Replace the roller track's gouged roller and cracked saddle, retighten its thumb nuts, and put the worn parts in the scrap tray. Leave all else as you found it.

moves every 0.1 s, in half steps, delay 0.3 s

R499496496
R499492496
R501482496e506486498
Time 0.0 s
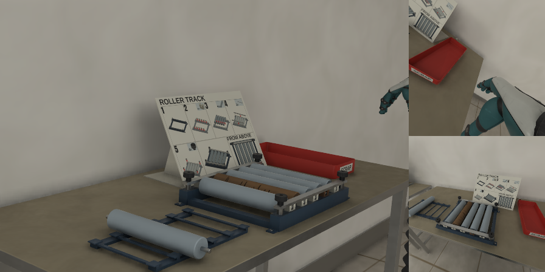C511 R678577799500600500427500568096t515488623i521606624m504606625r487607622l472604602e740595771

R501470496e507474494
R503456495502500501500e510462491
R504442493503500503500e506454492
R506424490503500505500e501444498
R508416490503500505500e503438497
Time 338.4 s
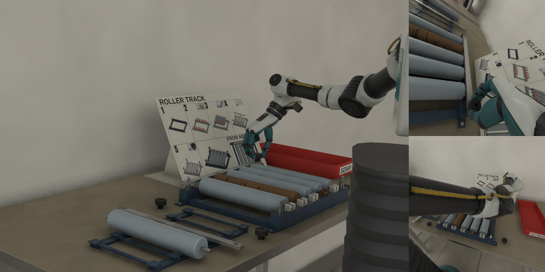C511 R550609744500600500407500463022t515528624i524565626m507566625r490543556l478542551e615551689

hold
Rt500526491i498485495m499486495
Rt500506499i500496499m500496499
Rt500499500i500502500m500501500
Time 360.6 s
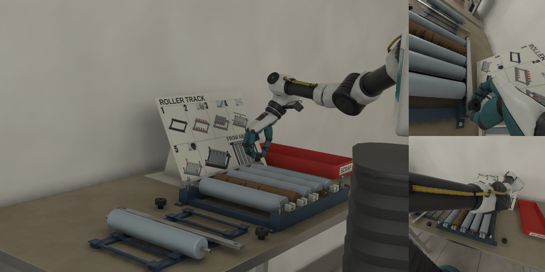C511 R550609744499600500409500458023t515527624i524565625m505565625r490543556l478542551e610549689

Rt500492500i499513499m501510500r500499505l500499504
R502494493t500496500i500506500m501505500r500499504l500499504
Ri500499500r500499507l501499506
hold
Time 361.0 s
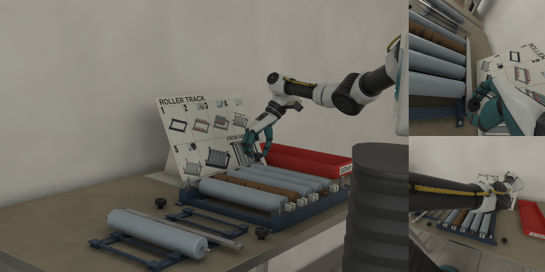C511 R550609745500600500409500458038t515519624i524573626m505573626r490542557l478541551e610549689

R503494495500506500500r500500504l500500503
R503496497500520500500l500500502
R505496497500538500500t500501500
R505496495500556500500
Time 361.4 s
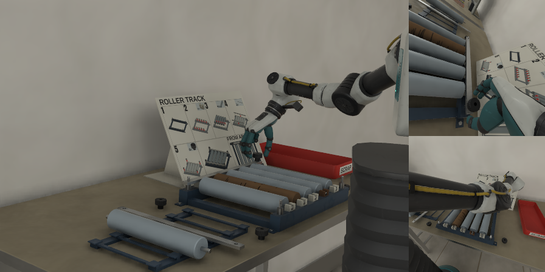C511 R550609744500600500409500458048t515515624i524578625m506578626r490540564l479539557e610549689

R505494495500568500500
R502496493500574500500
R500496494501574502500
R498496494501572502500
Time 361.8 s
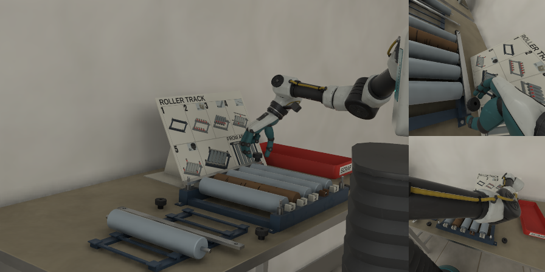C511 R550609745501600500402501479047t515516624i523578625m506578626r490541566l479539559e622552690

R499496496501572502500
R499496496499574502500
R499498496498578501500
R499498498500582500500
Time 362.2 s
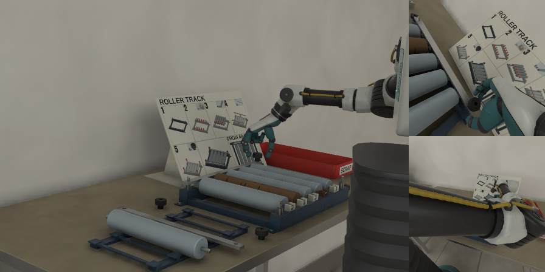C511 R550609744501600501404500526047t515516624i523578625m506578626r490541566l479539559e637551690

R498498499500584500500
R499496498502584499500
R499496496500584500500
R499498496499584498500
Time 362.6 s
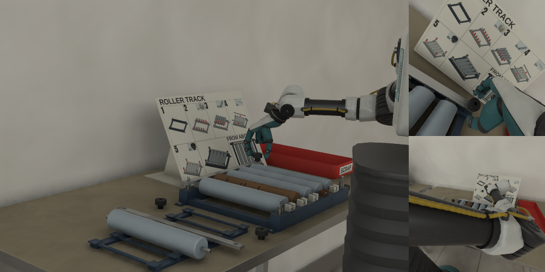C511 R550609744500600500428500569047t515516624i523578625m506578626r490541566l479539559e638557687

R499498498499584498500
R499498498499584498500
R501498496499584498500
R501498496499582498500
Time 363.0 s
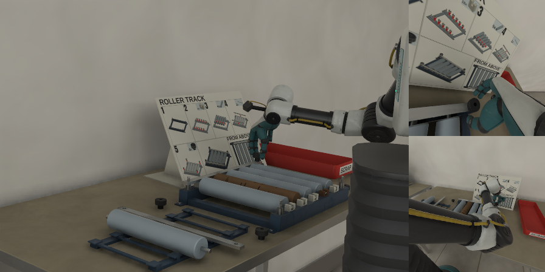C511 R550608744499600500475500597047t515516624i523578625m506578626r490541566l479539559e627569679

R501498496499582498500
R499498496499584498500
R501498496499584498500
R501496496499574498500
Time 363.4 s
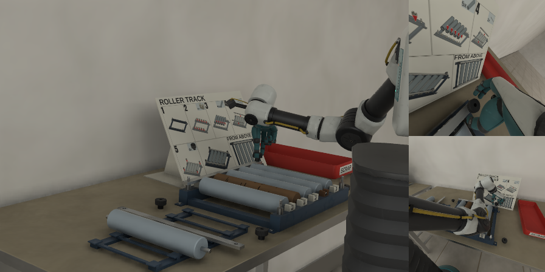C511 R550609744499600500529500596047t515516624i523578625m506578626r490541566l479539559e608572671

R501496496500560500500
R501496496500540500500
hold
hold
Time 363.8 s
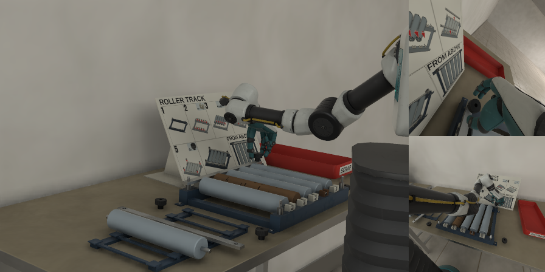C511 R550609744500600500574500568047t515516624i523578625m506578626r490541566l479539559e589563669

hold
hold
hold
Rt500505500i500495500m500495500
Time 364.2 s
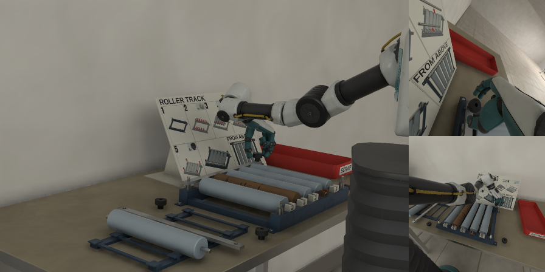C511 R550609744500600500584500554047t515516624i523578625m506578626r490541566l479539559e582556669

hold
Ri500495500m500495500
Rt500503500i500495500m500495500
Rt500503500i500495500m500495500
Rt500503500i500495500m500495500
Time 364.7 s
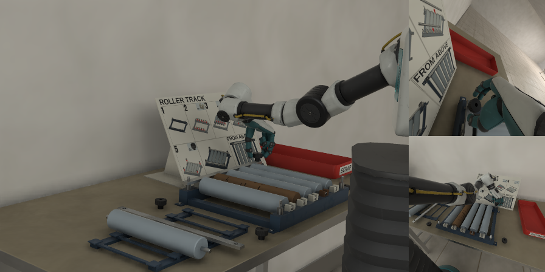C511 R550609744500600500584500554038t515520624i523573625m506574626r490541566l479539559e582556669

Rt500504500i500495500m500495500
Rt500504500i500495500m500494500
Rt500504500i500495500m500500499
Rt501507499i500496499m500496498
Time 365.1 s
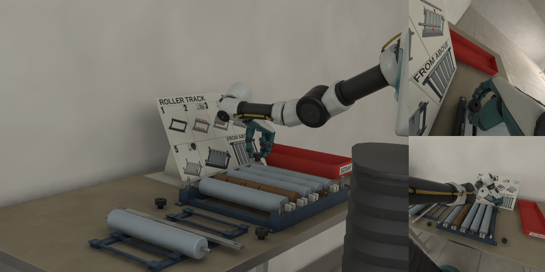C511 R550609744500600500584500554029t515523624i523567625m506568626r490541566l479539559e582556669

Rt502523493i498489496m500488495r500500498l500500498
Rt504535486i497483493m499482492r500500497
Rt503528490i498486495m500486494l501500497
Ri498486495m500486494r500500497
Rt502528490i498485495r500500497l501501498
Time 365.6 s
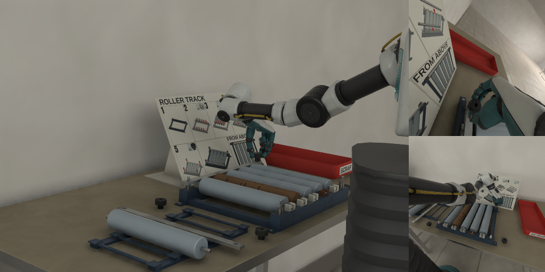C511 R550609744500600500584500554024t515526624i524564625m506566625r490541565l478539558e582556669

R503494497t502529489m500485494l500500498
Rr499500497l500500498
Rt503530488i498484494l500500498
Rt503531487m499484493r500501497l500501498
Rt503532487l500501498
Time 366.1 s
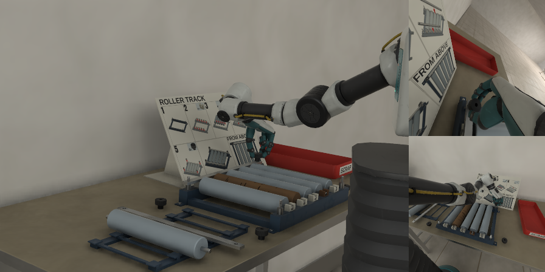C511 R550609744500600500584500554023t516527624i524564625m506565625r491541561l479540555e582556669

R503492497i496483494m499483493r500501498l500501498
Rt503533487r499501498
Rt503534485m499483492l500501499
Rt504535485i497482493m499482492r500502499
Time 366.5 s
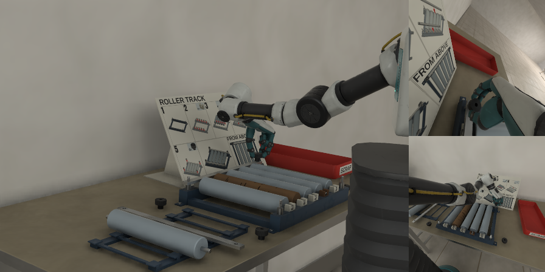C511 R550609744500600500584500554022t515527624i525564625m506565625r490541557l479541552e582557669

hold
R505492497t504537483i497480492m500481491r500501500
hold
R505492497500492500500
R505492497500484500500
R503492497500472500500
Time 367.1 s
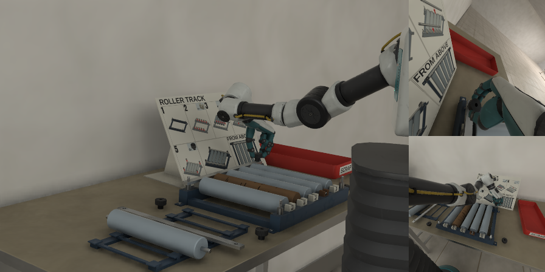C511 R550609744500600500584500554023t515527624i523564625m506565625r490543556l478542551e582557669

R503492497500464500500
R503492497500458500500
R503492497500456500500
R503492497500454500500
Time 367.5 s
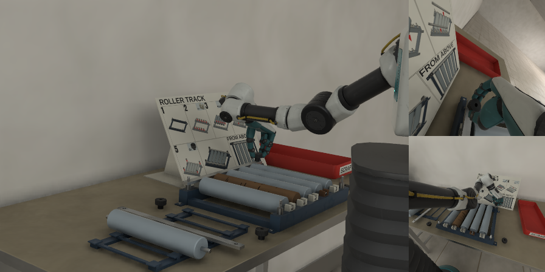C511 R550609744500600500577500564023t516527624i523564625m507565625r490543556l478542551e586561669

R503492497501456502500
R503492497502456501500
R503492497502456499500
R503492497500456500500
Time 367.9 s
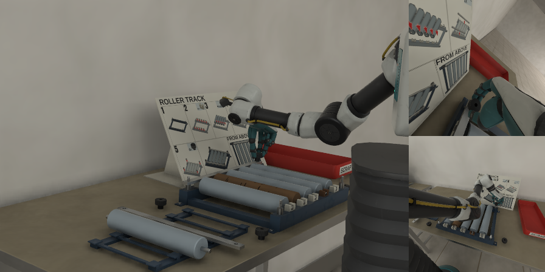C511 R550609744500600499556500583023t516527624i523564625m507565625r490543556l478542551e596568669

R503492497500456500500
R503492497500456500500
R503492497500456500500
R503492497500456500500
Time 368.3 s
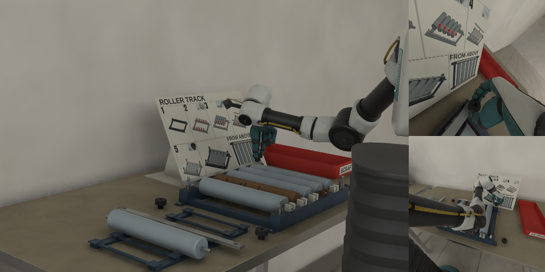C511 R550609744500600500531500595023t517527624i523564625m507565625r490543556l478542551e606572671

R503492497501456502500
R503492497501456502500
R503492497500456500500
R503492497500456500500
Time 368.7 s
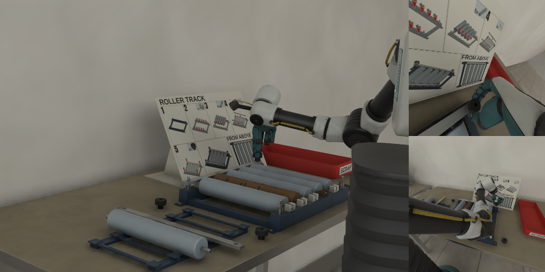C511 R550609744501600500502500600023t517527624i523565625m507565625r490543556l478542551e616572674

R503492497500456500500
R503492497500456500500
R503492497500456500500t501537483
R503492497500456500500
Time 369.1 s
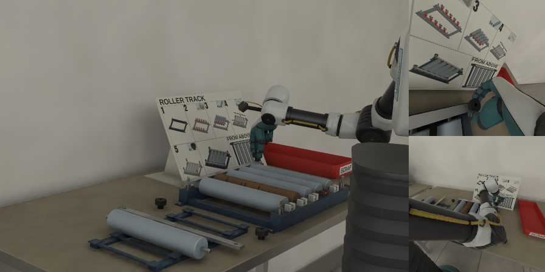C511 R550609744500600500474500597023t517527624i523565625m507565625r490543556l478542551e625569678

R503492497499456502500
R504492499499456502500
R504492499500456500500
R504494499500456500500
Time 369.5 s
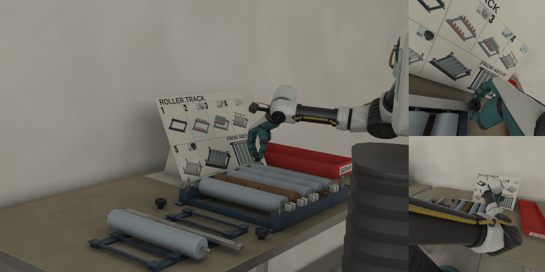C511 R550609744501600500448500585023t517527624i523565625m507565625r490543556l478542551e633564682

R503494497500456500500
R504494499500456500500
R504494499500456500500
R504492499500456500500
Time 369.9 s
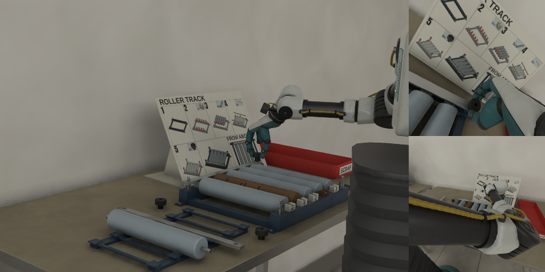C511 R550609744500600500426500567023t516527624i523565625m507565625r490543556l478542551e638558686

R504494499500456500500
R504494499498456501500t501537483i498480492
R504492499498456501500
R503492497501456502500
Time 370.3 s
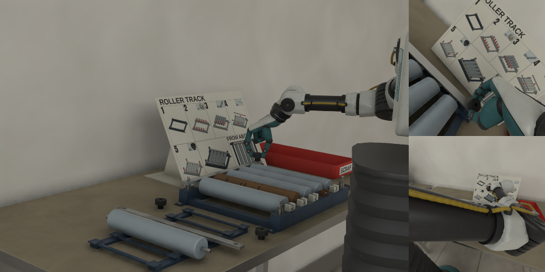C511 R550609744501600500410500543023t516527624i523565625m507566625r490543556l478542551e639553689

R504494499501458502500i497482493
R504494499500458500500
R504492499500456500500
R504492499500456500500
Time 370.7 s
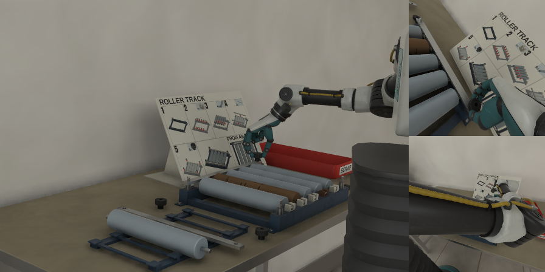C511 R550609744500600500401500516022t514528624i525564625m508566625r490543556l478542551e636551690

R504492499500456500500
R504492499500456500500t506536484m497479491
R504492499500458500500
R504492499500464500500
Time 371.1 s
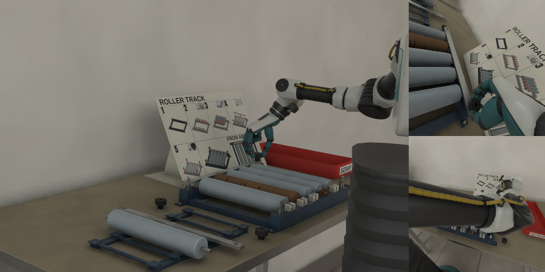C511 R550609744500600500401500488022t513528623i526564625m508566625r490543556l478542551e628552690

R501492498500474500500i495481493m500481492
R503492497502484499500
hold
hold
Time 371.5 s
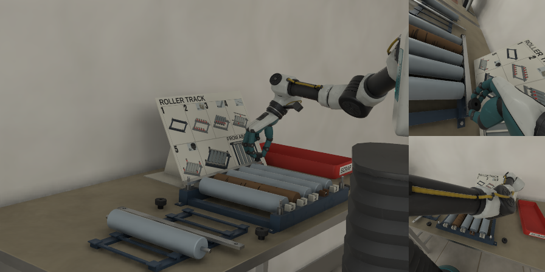C511 R550609744500600500407499463021t516528624i526565625m504565625r490543556l478542551e615551689

hold
Rt501519494i498489497m501491497
Rt499500500i500499500m500499500
Rt500498500i500502500m500502500
R503494497t500496500i500504500m499504500
Rt500490499i499510499m500510499r500499502l500499501
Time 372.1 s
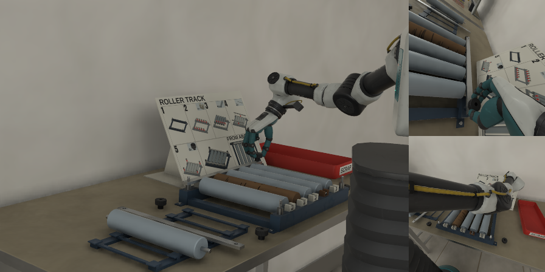C511 R550609744500600500409500458022t516528624i525565625m504565625r490543556l478542551e611549689

Rt499489500i499512499m501512499r500500504l500500503
Ri499508500m502508500r500499504l500499504
Rt499497501i499502500m502503500r500497504l501497504
Rr500497504l501498505
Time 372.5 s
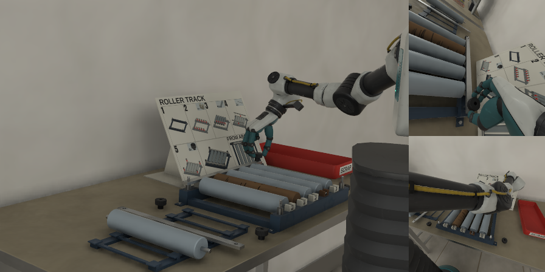C511 R550608745500600501409500458032t516523624i525571626m503570626r490543556l478542551e611549689

Rr500499505
R503496495500508500500
R503496495500524500500r500500502l500500502
R503494497500542500500r500500501
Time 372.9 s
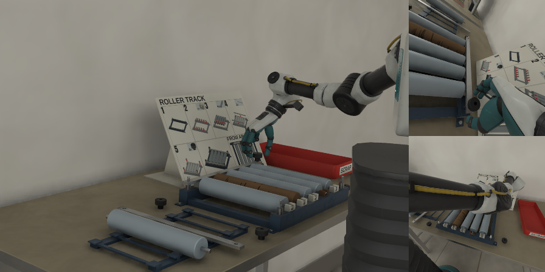C511 R550608745500600500409500458048t515515624i524578625m506578625r490540562l478539556e611549689

R503494495500560500500r500500501
R503494495500570500500
R502496493501572502500
R500496494501572502500
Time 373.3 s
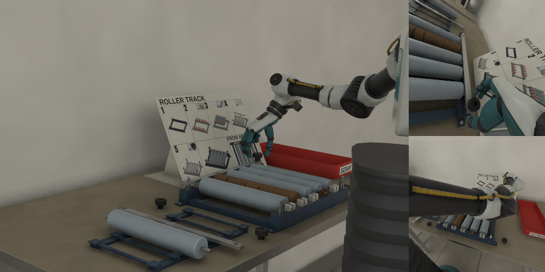C511 R550608745501600500404501471047t515515624i524578625m506578625r490540565l478539560e619551690

R498496494501572502500
R497496497499572502500
R499498496499576502500
R499498496500580500500
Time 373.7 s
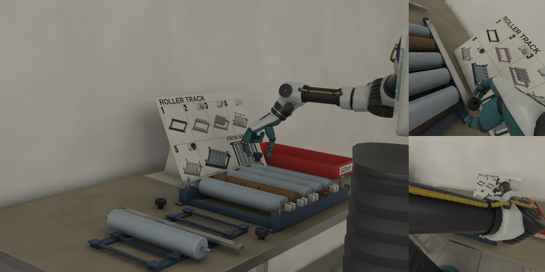C511 R551608744501600500401501517047t515515624i524578625m506578625r490540566l478539560e636551691

R499496496500582500500
R499496498500584500500
R499496498500584500500
R499498498500584500500
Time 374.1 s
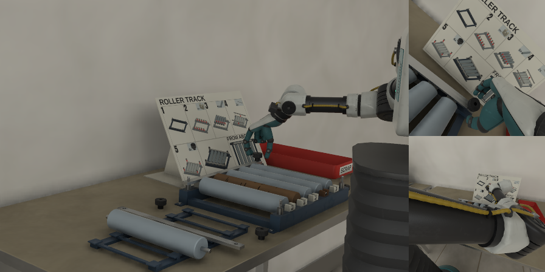C511 R550608744500600500421500561047t515515624i524578625m506578625r490540566l478539560e640555688

R499498498499584498500
R499498498499584498500
R499498496499582498500
R501498496499582498500
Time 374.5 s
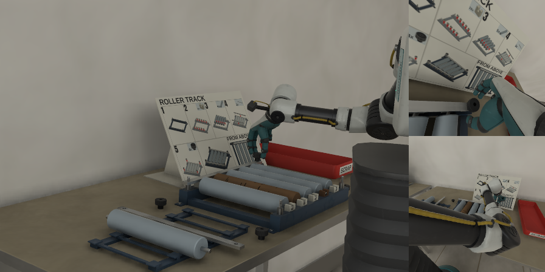C511 R550608744499600500464500593047t515515624i524578625m506578625r490540566l478539560e630566681

R501498496499582498500
R501498496499584498500
R501498496499584498500
R501498496499584498500
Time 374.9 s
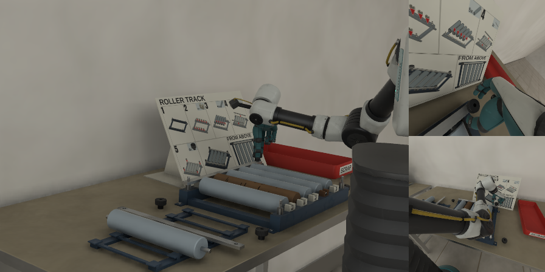C511 R550608744499600500518500598047t515515624i524578625m506578625r490540566l478539560e612572673

R501496496499574498500
R501494496499556498500
R503494495500534500500
R503494495500516500500
